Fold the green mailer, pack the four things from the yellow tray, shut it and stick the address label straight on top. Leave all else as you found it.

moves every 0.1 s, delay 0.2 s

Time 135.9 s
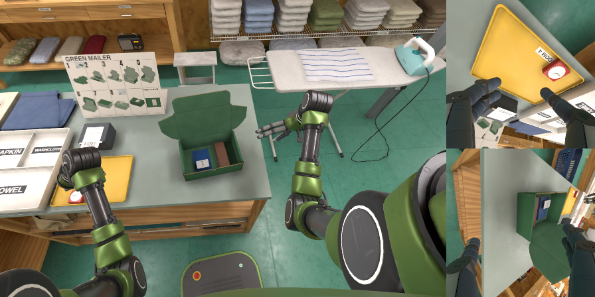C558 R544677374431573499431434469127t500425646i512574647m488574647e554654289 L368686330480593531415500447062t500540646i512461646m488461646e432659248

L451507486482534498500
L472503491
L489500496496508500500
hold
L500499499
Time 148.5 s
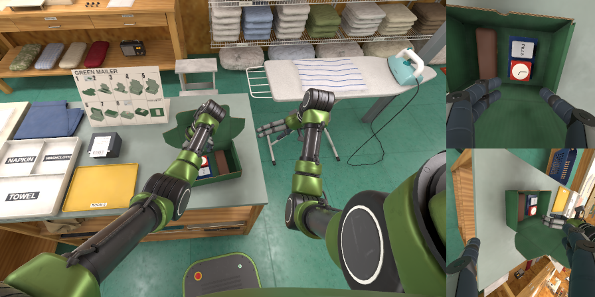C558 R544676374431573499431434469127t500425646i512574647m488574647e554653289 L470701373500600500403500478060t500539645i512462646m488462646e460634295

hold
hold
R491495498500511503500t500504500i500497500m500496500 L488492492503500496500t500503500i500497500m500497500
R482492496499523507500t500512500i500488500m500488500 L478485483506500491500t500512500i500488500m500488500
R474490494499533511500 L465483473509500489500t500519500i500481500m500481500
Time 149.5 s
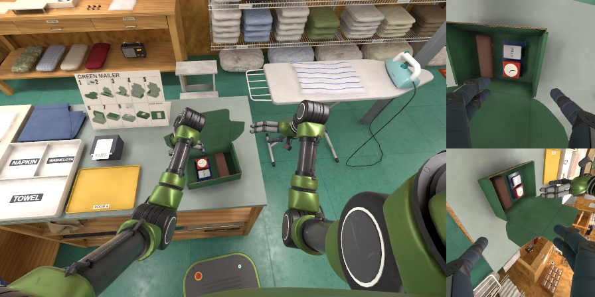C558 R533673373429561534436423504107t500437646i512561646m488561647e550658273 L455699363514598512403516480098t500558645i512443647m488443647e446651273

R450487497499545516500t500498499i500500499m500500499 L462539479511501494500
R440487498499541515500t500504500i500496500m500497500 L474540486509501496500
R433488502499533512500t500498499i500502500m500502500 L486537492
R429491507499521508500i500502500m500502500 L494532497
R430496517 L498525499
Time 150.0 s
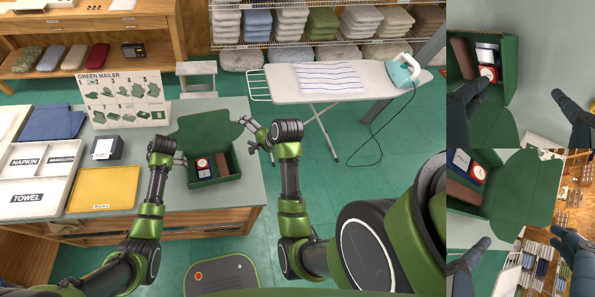C558 R516668373449550570464414536096t500443646i512556647m488555647e547660262 L441712356522594524405527484098t500559645i512443647m488443647e440657259

R434500529 L499519500
R445505540501500501500 L500512499
R461511549502500501500 L500509498
R476517549 Li500504502
R488522540502500502500 Li500506502
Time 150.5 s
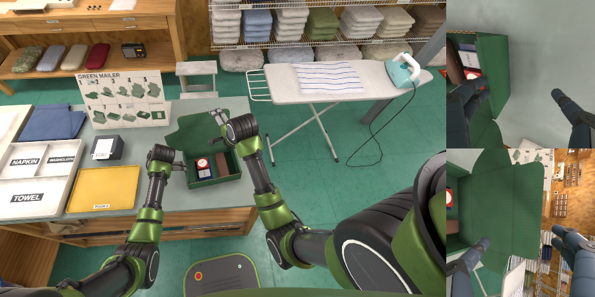C558 R489667382459547578477412542098t500442646i512557647m488557647e540658272 L439722356524594526405528485100t500559645i512439645m488443647e440657258

R496523525503499502500 Li500507503
R501522510505499503500 Li500509503
R503516498509500505500 Li500510503m500502500
R502510492514500507500 Li500511503
R501506488518500510500
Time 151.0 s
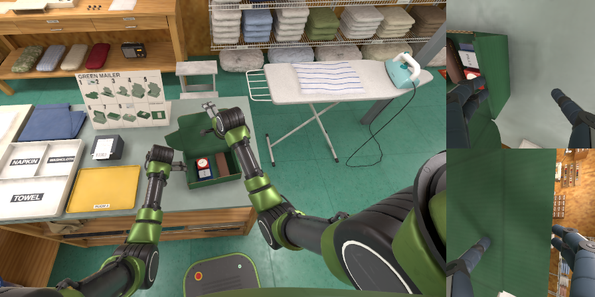C558 R483675396458543580479410538099t500442646i512557647m488557647e536656282 L439722356525593526406530485102t500559645i512437645m488441646e440657258

R501504487521500511500 Li500512503
R501505484522500512500 Li500512504
R502509480523500512500 Li500513504
R503515477521500511500t500501500i500497500 Li500513504
R504521474517500509500t500503501m500499500 Li500514503
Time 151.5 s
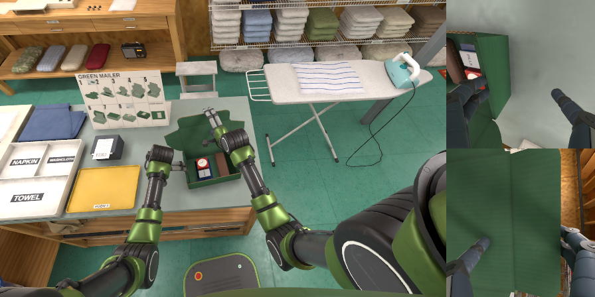C558 R483678393454519587491402516102t500440645i512560646m488557647e542659269 L439722356525593527406530485100t500559645i512439645m488443646e440657259

R505527474509500505500t500506501i500493501m500494501 Li500514503m500499500
R507534473498499498500t500508501i500490502m500490501
R509537474487499493500t500507500i500486503 Li500515503
R509532477480500489500t500495499i500491502m500493501
R508522482477500488500t500493499i500493501m500496501 Li500516503
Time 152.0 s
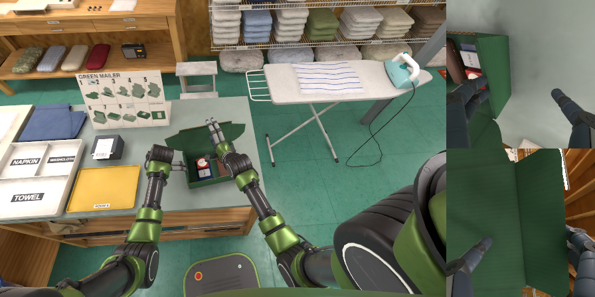C558 R484685382453500588500400500099t500447646i512564645m488562645e548660255 L439722357526593527406530485100t500559645i512440646m488442646e440657259

R507516486476500487500i500495501
R507513489477500488500 Li500517503
R506511492479500489500i500493501m500495501
R504508495483500491500i500492501 Li500518503
R503506498m500493501
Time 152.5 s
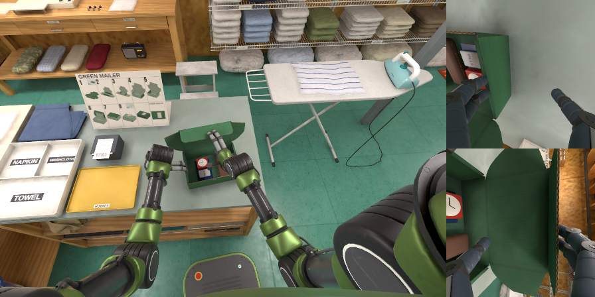C558 R487693375455529584486404526102t500442645i512561646m488561646e548660256 L439722357526593527406530485100t500559645i512440646m488442646e439657259

R502498497m500493502 L500504498i500519502
R503483492499500499500i500493501m500493502 L500496498
R504468487502500501500m500493502 L501486498i500519502
R505456483i500495501 L501473498
R512459484499503508500 L500467497502495496500
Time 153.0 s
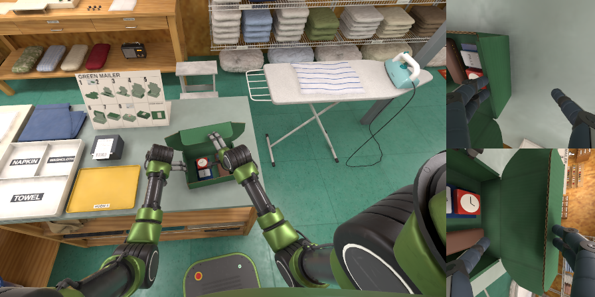C558 R488694373458544579479410538099t500442645i512557646m488558647e546660258 L439721356526593526406530485099t500559645i512442646m488442646e440657258

R527475486491508520500i500498501m500501499 L500472495507485480500i500498500
R541494491483512533500i500500501m500504499 L500480492511474466500i500487499
R548507496478515541500i500503500m500504499 L502484490512466457500i500485498
R547513502477516545500i500504499 L504482489510462454500
R544517506476517545500 L507478489507461453500
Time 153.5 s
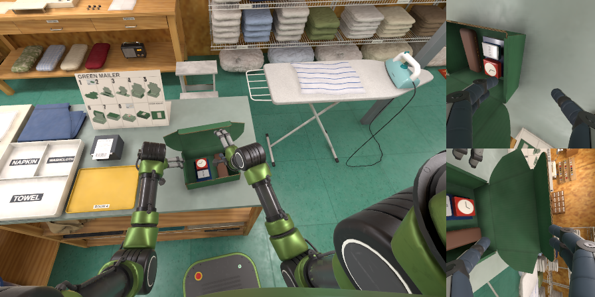C558 R495682367456542579498411545096t500442645i512553648m488555647e549660251 L440712355535587535414545475093t500559645i512453648m488442646e438658253

R540518510476517546500 L508476489504460453500
R537519513476517546500 L508477491501460454500i500499500
R534520514476517546500i500501500 L507479494499460453500
R533520515476517545500 L505482499496461453500
R528517514480514539500 L503486503494462452500
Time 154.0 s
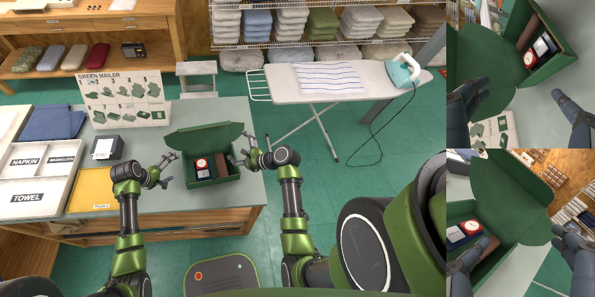C558 R513688369449538577558449564099t500442645i512557647m488557647e547660251 L443703352552552568481584450099t500559645i512443646m488442646e438660239

R519511509487509525500 L501489506491463452500
R509505504494505512500 L500492508490464451500
L499494507488466450500
L499495505487467449500
L500496503486469448500
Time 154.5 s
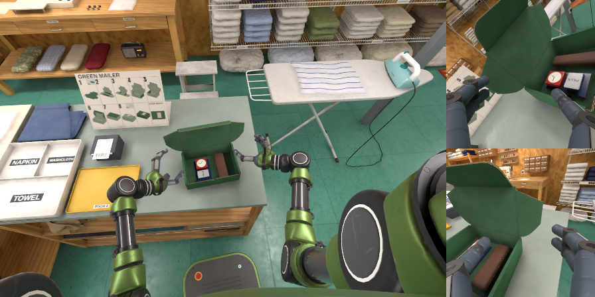C558 R523695374445532578582499558099t500442645i512557647m488557647e548660258 L443696354534530589562564455099t500559645i512443646m488442646e440660230

R500499499 L500497501488475455500
L500499501492484471500
L500499500
L501500499499498495500
hold
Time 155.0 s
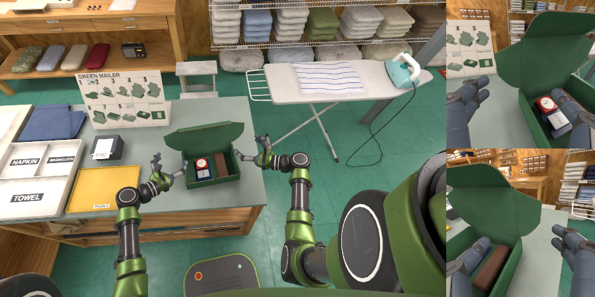C558 R523695374446532578582500557099t500442645i512557647m488557647e548660259 L443695356516531594598504482099t500559645i512443646m488442646e441660226

hold
L500499499
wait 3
R501500499 L501499500
hold
hold
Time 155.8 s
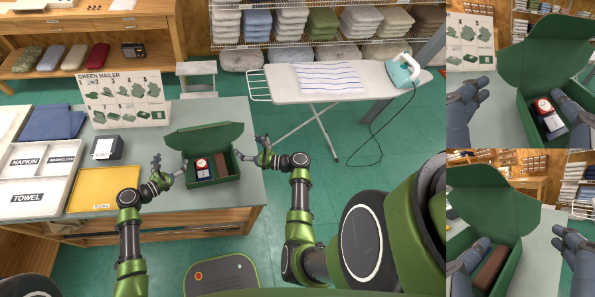C558 R523695374446532578582499557099t500442645i512557647m488557647e548660258 L443695356515531594599499484099t500559645i512443646m488442646e442660226

hold
R489499514 L496500518
R479500531500502500500 L493500539500501500500
R471501556 L491502566
R468504570500503500500 L492504579500499500500
R468503561500503500500 L501503569500498500500
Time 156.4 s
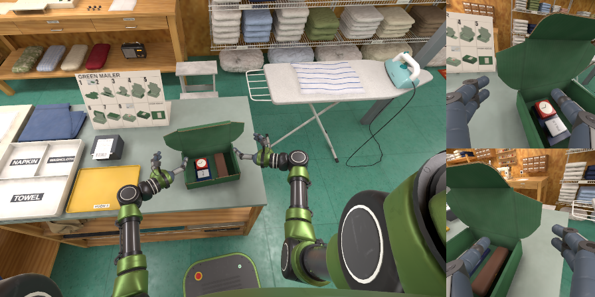C558 R520695379446531578582499557099t500442645i512557647m488557647e548660262 L442695362516531594599499484099t500559645i512443646m488442646e440660231

R470502538500504500500 L511501547500497501500
R475500512500506500500 L518499521500494501500
R481497495501509500500 L519497503500490500500
R488496489501514500500 L515496494500486500500
R493497490500518500500 L510497493500482500500
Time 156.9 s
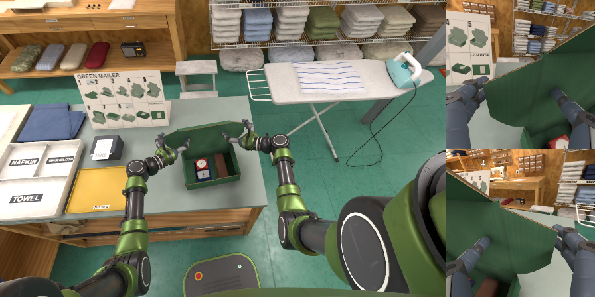C558 R509696397450532581585500553099t500442645i512557647m488557647e549657276 L444696384513531594599500486099t500559645i512443646m488442646e436658250

R495498491500519500500 L508498493500481500500m500501500
R495499489500519500500i500496500 L508498492500481500500
R494498485501517500500i500495501m500497500 L511497490500483500500t500500501i500505501m500503501
R493498480501513500500i500494501m500496500 L514497486501486500500m500504501
R491498475501504500500i500494501m500495501 L517497482501496500500i500506501
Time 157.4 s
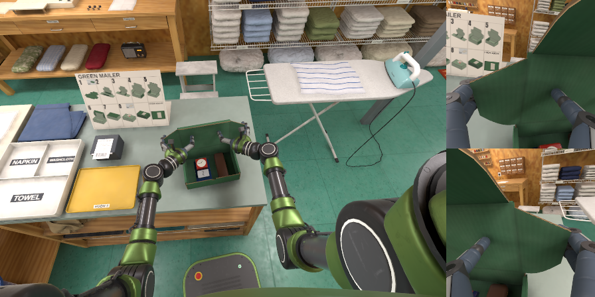C558 R506696396470532590595500532103t500441645i512561646m488560646e546659267 L447696384491531595600500509102t500559645i512439646m488440646e439659245

R490499472500493500500i500493501 L520498479501507500500i500506502m500505501
R489500472500484500500m500496501 L521499479500516500500i500506501m500505501
R488501473500479500500i500494501m500496501 L521499480500521500500i500505501
R491501475500476500500 L519500481500524500500t500500499i500505501m500504501
R494501478500475500500i500496501 L515501482500525500500
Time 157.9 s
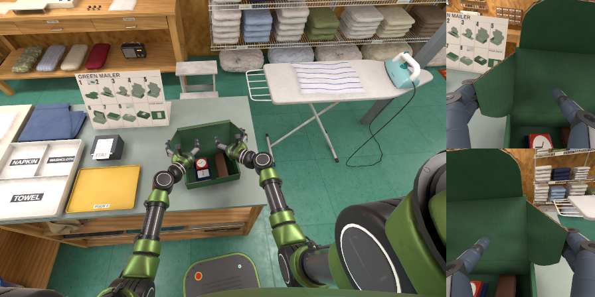C558 R503695387473531591596499529100t500441645i512558646m488558646e547660258 L453695377488531594599500512099t500559646i512442646m488442646e439660238

R498501481500475500500i500497501 L510501484500525500500
R500501483500474500500m500498500 L507500484500526500500m500502500
R502501483499474500500m500499500 L504500484500526500500
R504501485499475500500i500496501 L502501485500525499500
R504500489499482500500 L501500489500518499500
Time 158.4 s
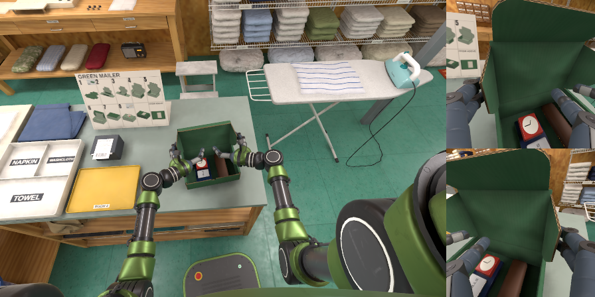C558 R500695378445531577581499559099t500441645i512558646m488556647e547660261 L460695370519531593598500480098t500559645i512443647m488444647e439660237

Rm500501500 L501500493i500504501m500499500
Lm500498500
Ri500494501m500502500
Rm500501500
R499500498 Li500506501
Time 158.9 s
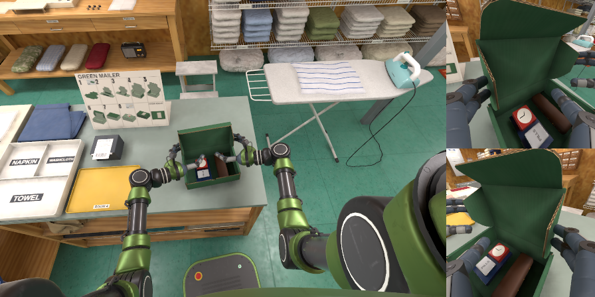C558 R501696374429532563566499575099t500441645i512559647m488556647e548659267 L461696366539531587591500459099t500559645i512441647m488444647e438660241

R510499494500498500500t500509500i500499500m500492499 L493499491500502501500t500490501i500501500m500508500
R529498487501497498500t500513500m500489500 L480497477501503502500t500487501i500499500m500511500
R548497488504493494500t500513500i500499500m500488500 L463496470501507507500t500487500m500511500
R559495497508486487500t500512500i500501500m500501500 L449495473502514515500t500489500m500497500
R558494511514482480500i500499500m500499500 L443495486503521523500t500489500
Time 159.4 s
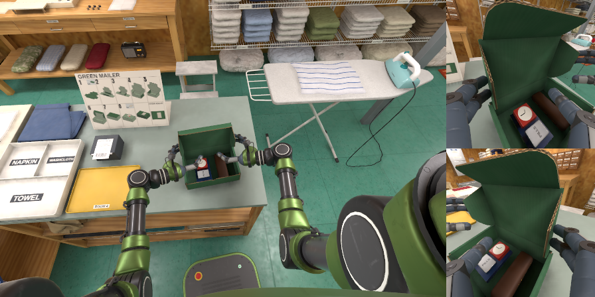C558 R503696372428532562565499576090t500448645i512558647m488552646e548659267 L459696363541531586590500457090t500551646i512441647m488447647e438660240

R550494523518480473500t500506500i500493501m500495500 L444495500503526529500t500498500i500503500m500503500
R539495530522480468500t500512499i500484501m500485500 L451496512503528533500t500493499i500510501m500514500
R529495533525479465500t500505500i500494500m500494500 L459495518504528535500t500496500i500506500m500506500
R521494533525477465500i500490499m500495500 L466494521506527537500t500496500i500511500m500509500
R514493532524474465500i500490499m500495500 L473493523508526538500i500510499m500504499
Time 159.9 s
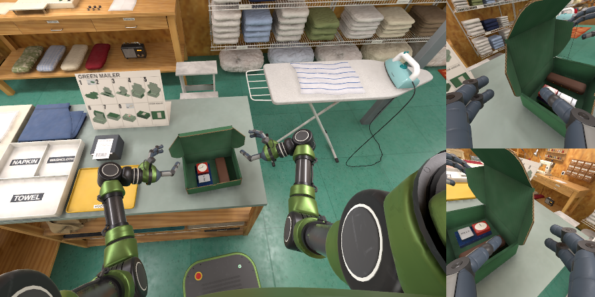C558 R524694377426541553543468585069t500462645i512552647m488544647e553657279 L439694359552541575571528436074t500540646i512443647m488453647e432658250

R507493533520470465500i500489500m500495500 L480493527509527539500i500511500
R498494535516467465500t500501500i500499500m500499500 L486494532507528538500i500511500m500505500
R485495536509468469500t500510498i500494500m500493499 L498495538503528534500i500510500m500505500
R470496533503472474500t500499500i500497500m500498500 L513496543499526528500i500505500
R463497523497479487500t500503500i500495500m500496500 L524498537496521513500t500497500m500502500
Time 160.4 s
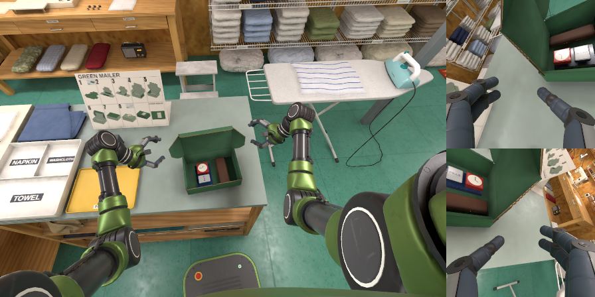C558 R530693390432561541486434574056t500465645i512539647m488536647e553651295 L428693369551561561519561423059t500536646i512458647m488461646e426653268

R466499509492487505500t500494501m500501500 L527500523494514491500t500500499i500502500m500501500
R473501496489495517500m500501500 L526501508493506478500t500501500m500501500
R478501488491503518500 L524500499493499476500t500501500
R479501486493507514500 L524500496494495482500
R478501486495508509500 L524500496494494487500
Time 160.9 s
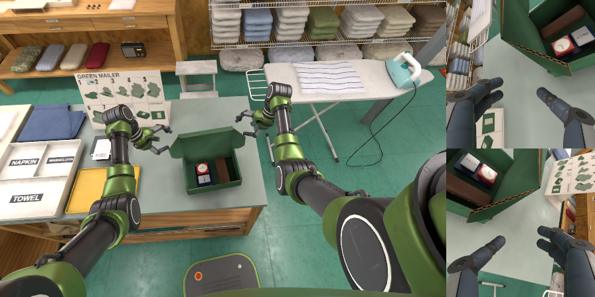C558 R518693397431570520458439568052t500466645i512535647m488533646e548641311 L436693380558569543491558419053t500535645i512464647m488465646e426642285

R477500488 L524500499495497493500
R476499491499501502500 L525500502497501498500
R475498495501496498500 L525498505499505503500
R475498496503491495500 L525497507501509508500t500501500
R476496497507491488500 L524496507506508517500
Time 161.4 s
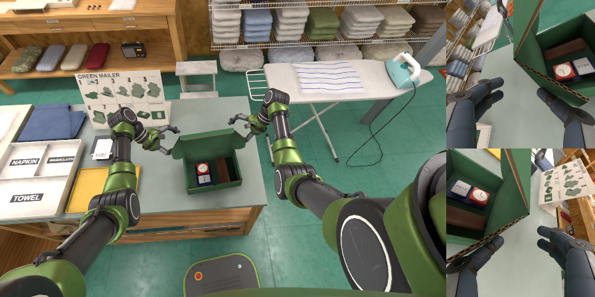C558 R508693393424561520471440574053t500464645i512535647m488534646e546643308 L447693381568561540503552415052t500535645i512465647m488465646e427641289

R476494496513494479500 L524495506512503528500
R479493495516497479500 L521494503517499530500
R485494493517499487500 L515493500519498521500
R492496494514499496500 L508494497515499511500
L504497498
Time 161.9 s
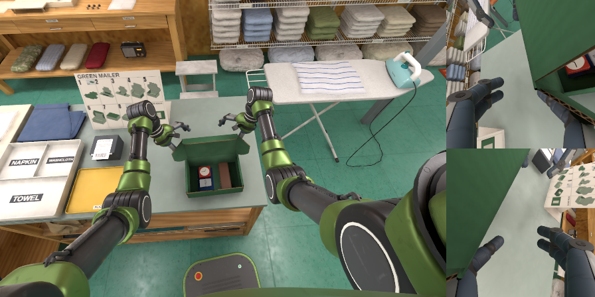C558 R499692392436573523452439562053t500464645i512535647m488534646e539646303 L456692383551574545482560422053t500536645i512465647m488465646e437645283

L501499499504500501500
hold
L500500500
R500499499
hold
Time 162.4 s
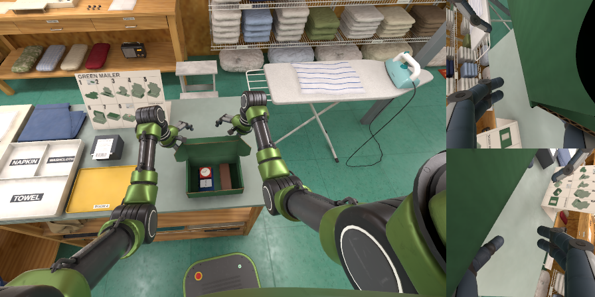C558 R497692392437572529450433556053t500464645i512535647m488534646e539648300 L457692384546571552478567429053t500536645i512465647m488465646e438647281

hold
R500498498
L501499498
hold
hold
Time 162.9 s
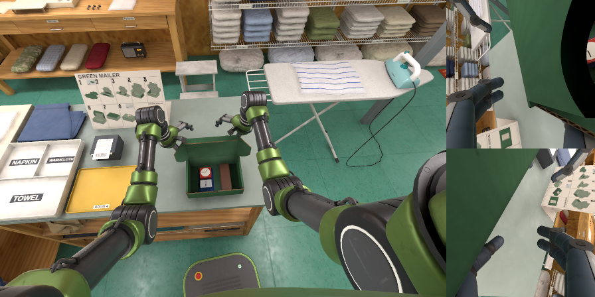C558 R497691392437572529451433556053t500464645i512535647m488534646e539648300 L457691384546571553478567429053t500536645i512465647m488465646e438647280

R500499498 L500499498t500500501
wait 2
Lt500499500
hold
R509496504501500500500 L493497502501500500500
R526491513501499500500 L479491508502502501500
R544489517502498500500 L463490509503504501500t500500499
R558491515502496500500 L452493504503508501500
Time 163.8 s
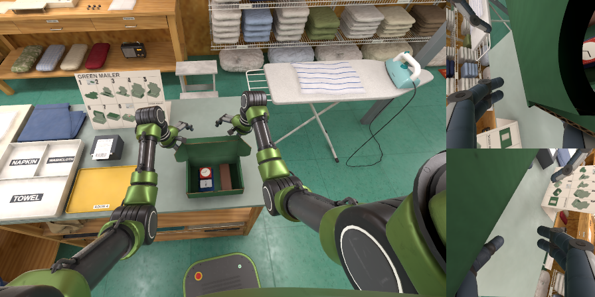C558 R497691392437572529450433556053t500464645i512535647m488534646e539648300 L457691383547571553478567429053t500535646i512465647m488465646e438647280

R565497508503495500500 L447501493505512502500
R568501499505493500500 L447507483507518503500
R566506489507490499500 L452515472510523505500
R562511477509485499500 L460520464512527505500
R553517466511481498500 L470526457513529506500
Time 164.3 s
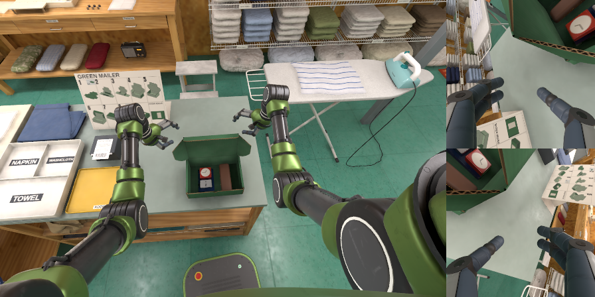C558 R522689396434570528447431549053t500464645i512535647m488534646e549647302 L437691383553569550466571438053t500535645i512465647m488465646e429647280

R543524456513478498500 L481528454513530506500
R532529450514477498500 L492531452513529506500
R522532446514476498500 L500531452512528505500
R511534443514477499500 L508532452511526505500
R502536442514477499500 L515531453510524504500
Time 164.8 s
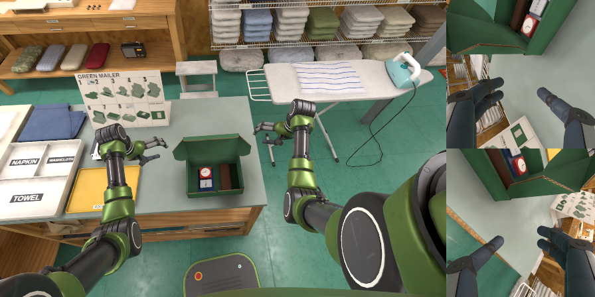C558 R540696384430568521437426524053t500464645i512535647m488534646e554653291 L427700368565565539443576467053t500535645i512465647m488465646e428652269

R491536443512479499500 L524530456509521504500
R479534446511482499500 L532527460508518503500
R468530451509486499500 L540524466506514503500
R457527455507489499500 L545521471505511502500
R460520465 L539516478503508501500
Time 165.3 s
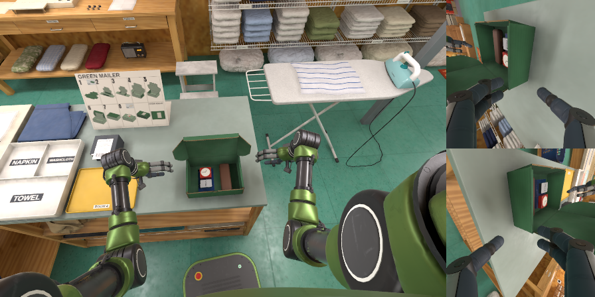C558 R539712359425566510433426488053t500464645i512535647m488534646e550660265 L436714349572565524433574501053t500535645i512465647m488465646e434658251

R473512478502496500500 L525509487
hold
hold
R499500499 L501500499
hold
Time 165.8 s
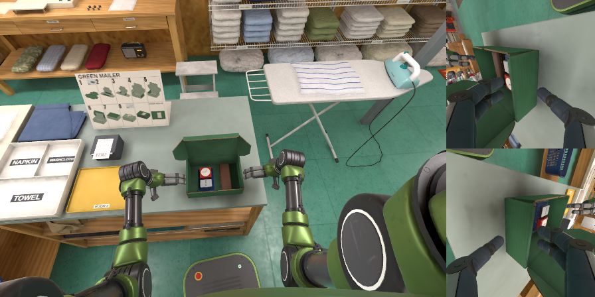C558 R527719349425566507434428479053t500464645i512535647m488534646e548660256 L447719342573565520432573509053t500535645i512465647m488465646e437659246

hold
hold
R486503498 L513503501
R473507498 L525506503
R468508498 L530508504
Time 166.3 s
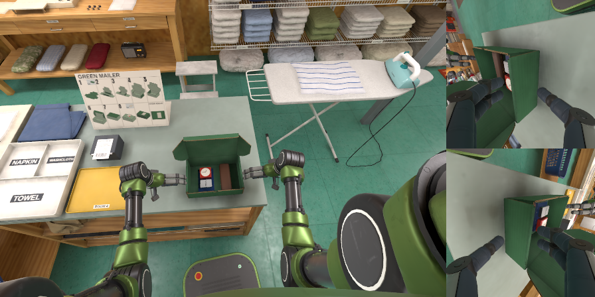C558 R527719349425566507434428479053t500464645i512535647m488534646e547660256 L448719342573565520432573509053t500535645i512465647m488465646e437659245

R472506498 L526506503501499500500
R480503497 L520504501
R484501499 L515502501
R488500507501498500500 L507500505500499500500
R489499518500497500500 L499499512500497500500
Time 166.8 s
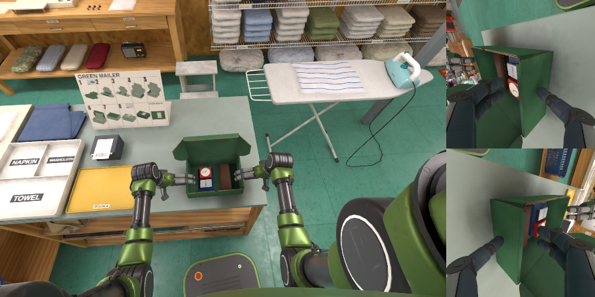C558 R517721348425566507434428479053t500464645i512535647m488534646e547660255 L457722343573565521432573509053t500535645i512465647m488465646e438659245

R486500531500494501500t500502500 L493500521500495500500t500499501
R483501540500493501500t500503500 L490501527500493499500t500497501
R482501544500492501500t500504500 L489501530500493499500
R483500541500493501500 L490501528500493499500
R487499528500495501500t500504501 L493500519t500497500
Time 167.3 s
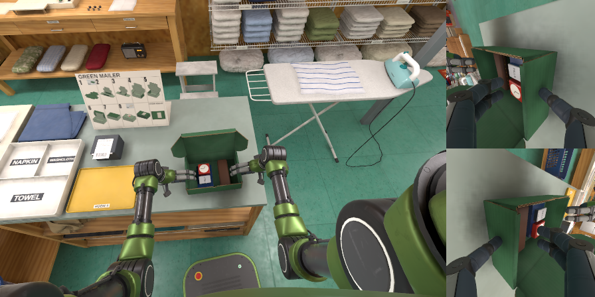C558 R512721357425566504435428476056t500462645i512535647m488534646e547660265 L456722349571566524431572506055t500538645i512465647m488465646e437659250

R493499515t500504501 L496500509t500497500
R504498506t500505501 L491499501t500497500
R517496505 L480496495500499499500
R535489510499502501500t500504500 L463490493499498499500t500497500
R549481516497506500500t500501500 L449482493497494499500t500499500
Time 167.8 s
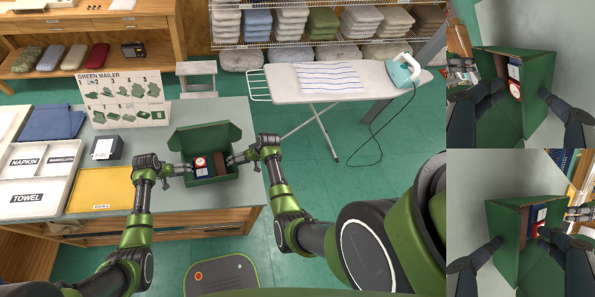C558 R510721367425566499437428472053t500465646i512535647m488534646e546657278 L452722356570566528431573502053t500535646i512465647m488465646e436658255

R549472524491515499500t500498499 L447473502491485497500t500501500
R540466530484525498500 L452466512485475495500t500502500
R527462535479533497500 L462462523480467494500
R515461538477537496500t500499500 L470461530477463494500
R504461541476538496500 L480461537476462494500
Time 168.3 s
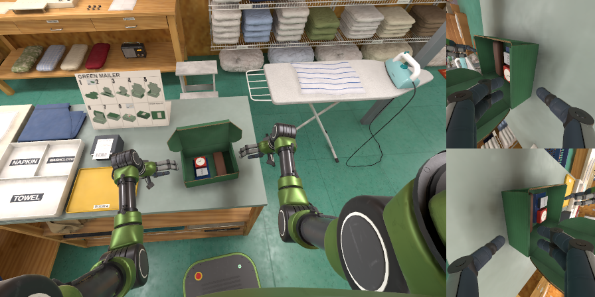C558 R525714375425566504434426486052t500466645i512535647m488534646e549655284 L435714356568566533434574486052t500534646i512465647m488465646e433657257

R493461543476538496500 L488460543476462494500
R483461546476538496500 L497460550477463493500
R476463545478535497500 L503463551478465494500
R480473533484525498500 L504473538484475496500
L503485520491486498500
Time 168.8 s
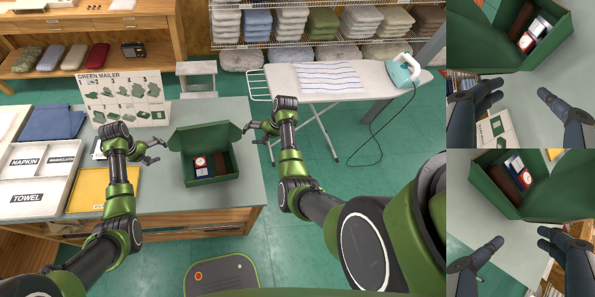C558 R527698392435573518439435545053t500465645i512535647m488534646e549647303 L427699372553573543463566435053t500535646i512465647m488465646e427649276

R496494504497505499500
hold
hold
hold
hold
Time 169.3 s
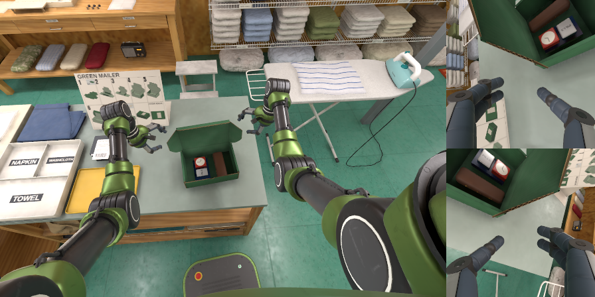C558 R522692400441578522450444566053t500465645i512535647m488534646e547640312 L428692381546577543481556420053t500535646i512465647m488465646e426642286

hold
R500500502 L500500502
R500500501 L500500501
hold
R500500499 L500500499
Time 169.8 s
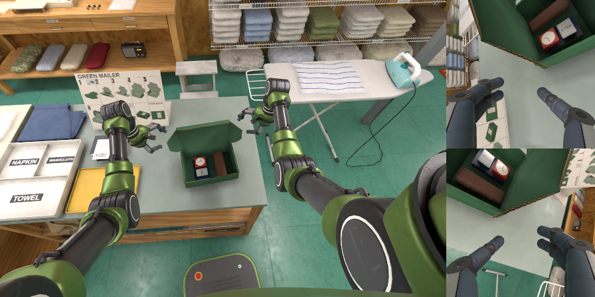C558 R522692400441578522450444566053t500465645i512535647m488534646e547640313 L428692381546577543481556420053t500535646i512465647m488465646e426642287

hold
hold
R494499501 L506499502
R489500501499500502500 L512500505500500498500
R484501499492499509500 L517501505497501489500
